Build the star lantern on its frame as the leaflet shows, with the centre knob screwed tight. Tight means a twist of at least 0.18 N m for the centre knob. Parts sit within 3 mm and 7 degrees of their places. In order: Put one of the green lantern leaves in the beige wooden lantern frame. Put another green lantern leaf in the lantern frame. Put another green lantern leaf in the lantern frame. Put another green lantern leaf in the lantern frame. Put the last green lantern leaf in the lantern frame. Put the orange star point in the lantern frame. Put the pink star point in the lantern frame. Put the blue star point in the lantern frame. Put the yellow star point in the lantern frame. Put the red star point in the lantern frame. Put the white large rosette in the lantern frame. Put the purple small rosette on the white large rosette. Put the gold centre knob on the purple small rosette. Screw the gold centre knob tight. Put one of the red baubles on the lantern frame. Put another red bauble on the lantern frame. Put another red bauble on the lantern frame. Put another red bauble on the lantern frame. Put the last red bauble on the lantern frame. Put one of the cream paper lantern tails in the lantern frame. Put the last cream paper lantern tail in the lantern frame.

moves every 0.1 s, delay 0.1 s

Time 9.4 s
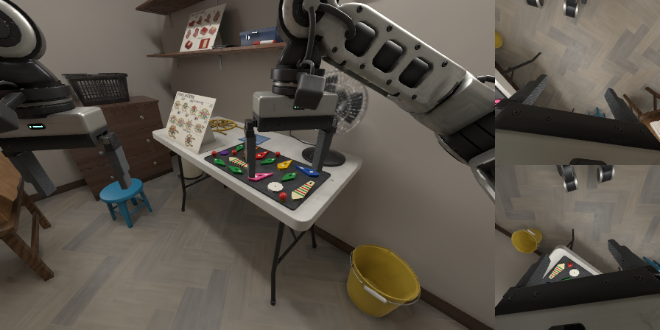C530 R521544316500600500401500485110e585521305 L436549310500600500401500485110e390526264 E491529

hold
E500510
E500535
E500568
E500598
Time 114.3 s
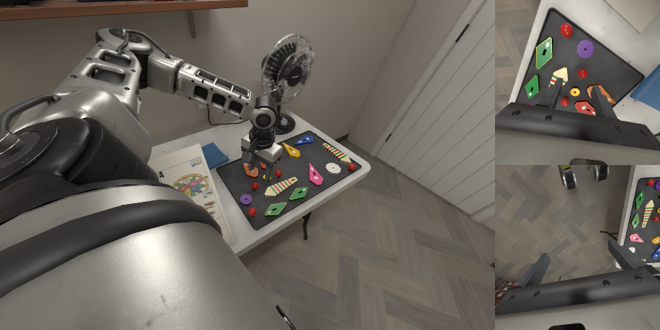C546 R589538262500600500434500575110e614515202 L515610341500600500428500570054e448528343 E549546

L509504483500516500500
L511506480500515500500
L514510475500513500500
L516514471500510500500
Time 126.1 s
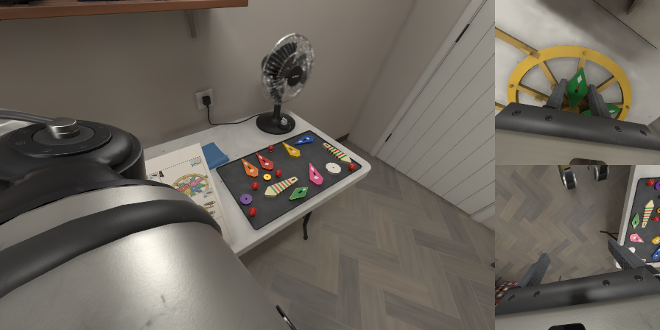C546 R589537262500600500434500575110e614515202 L386627325500600500431500428041e396519277 E549546

L500505501
L501504500
L501504500
L500505500
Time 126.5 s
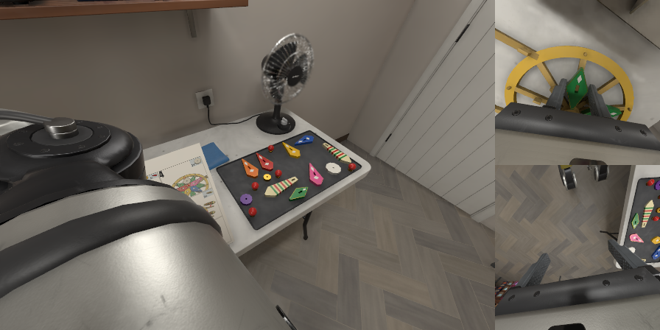C546 R589537262500600500434500575110e614515202 L386629325500600500431500428041e396520278 E549546

L499505500
L499504500
L500500500
hold
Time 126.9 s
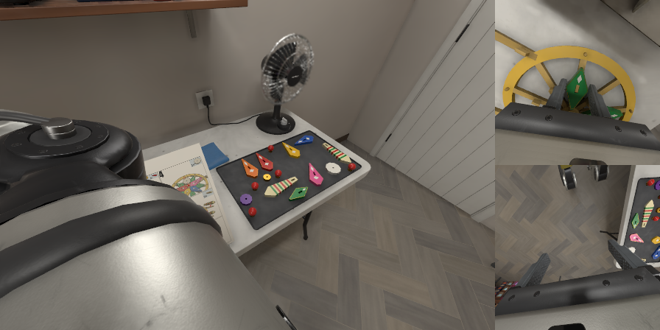C546 R589537262500600500434500575110e614515202 L386630325500600500431500428041e396521278 E549546

hold
hold
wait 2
L500500500500500500514
L500500499500500500511
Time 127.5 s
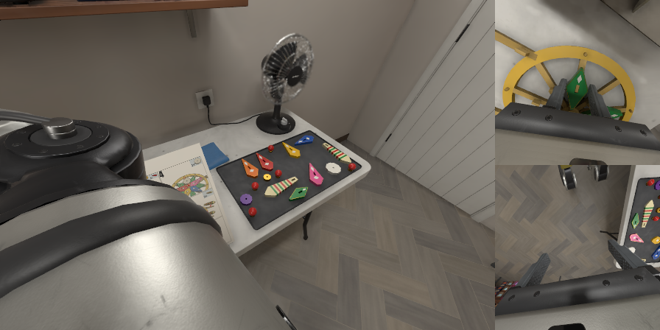C546 R589537262500600500434500575110e614515202 L386630325500600500431500428055e396521278 E549546

hold
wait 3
L500499500
L499494501
L499488501
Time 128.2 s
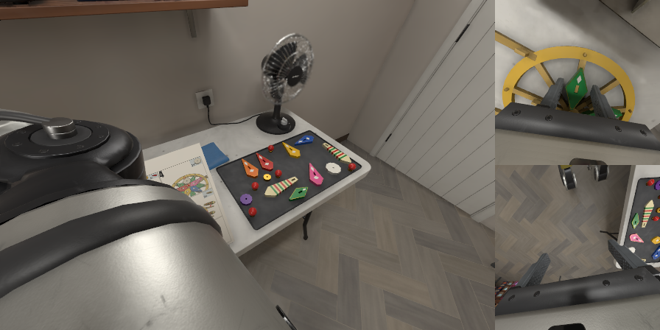C546 R589537262500600500434500575110e614515202 L386629325500600500431500428052e396520278 E549546

L500481501
L500475501e504479497
L502473500e506474500
L502474499e508474501
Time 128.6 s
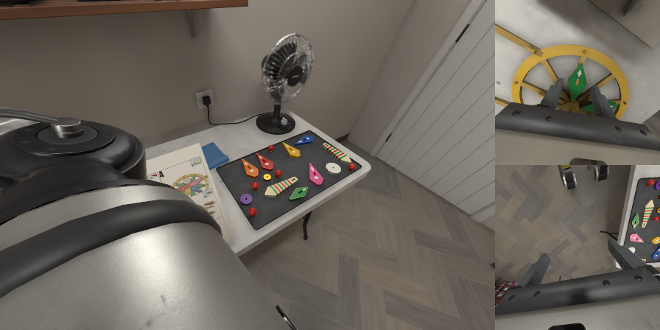C546 R589537262500600500434500575110e614515202 L386620325500600500431500428052e398512277 E549546

L501480499e507480500
L501486499e504487499
L500493499500500500500
hold
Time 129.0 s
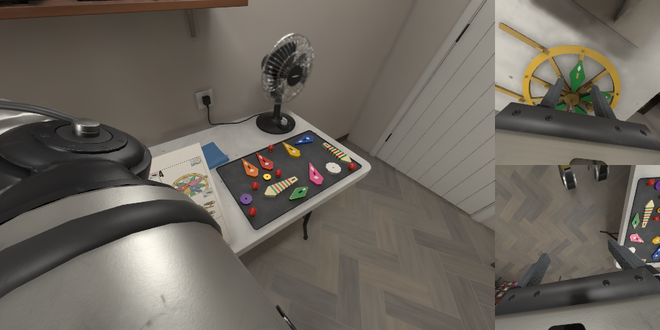C546 R589538262500600500434500575110e614515202 L386612325500600500431500428052e400506276 E549546

L500501500
hold
L501500502500501500500
L504499509500502500500
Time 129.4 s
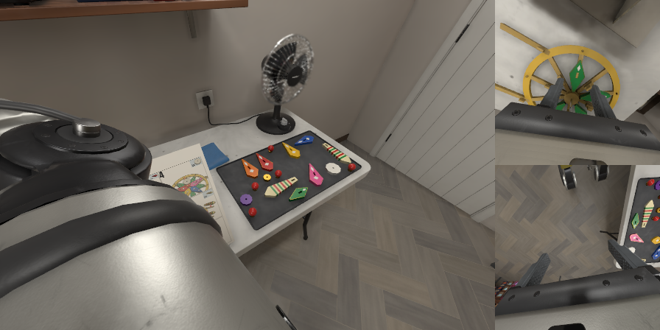C546 R589538262500600500434500575110e614515202 L386612325500600500431500428052e400506276 E549546

L509499518500505500500
L516497527500508500500
L522496533500509500500
L525496535500510500500
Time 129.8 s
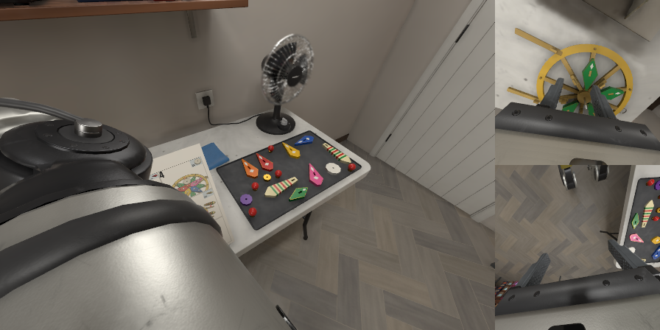C546 R589538262500600500434500575110e614515202 L393611336500600500424500436052e401507284 E549546

L525498535500511500500
L526498534500511500500
L528498533500511500500
L530498529500511500500
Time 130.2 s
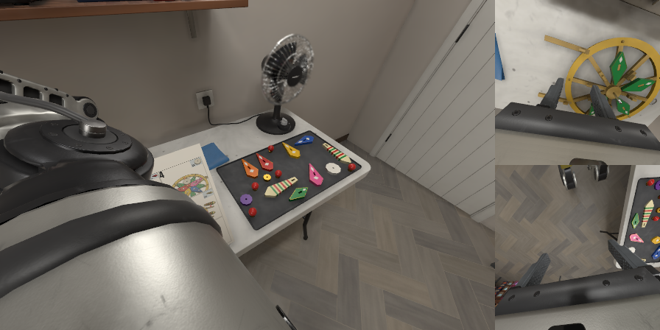C546 R589538262500600500434500575110e614515202 L406610352500600500413500451052e403509295 E549546

L532498526500512500500
L533497524500512500500
L535497522500512500500
L536497520501513500500
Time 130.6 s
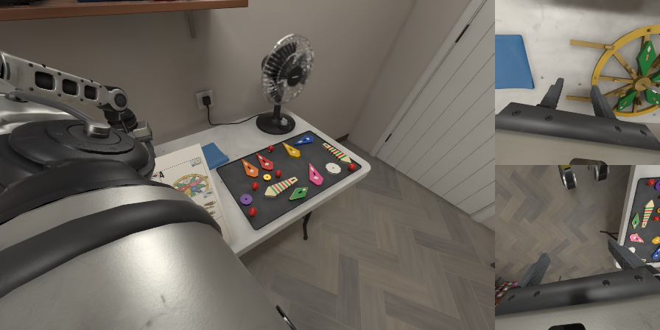C546 R589538262500600500434500575110e614515202 L421609363500600499405499468052e406512304 E549546

L538498518500513500500
L540499516500513499500
L542500514500513499500
L544500512500513500500
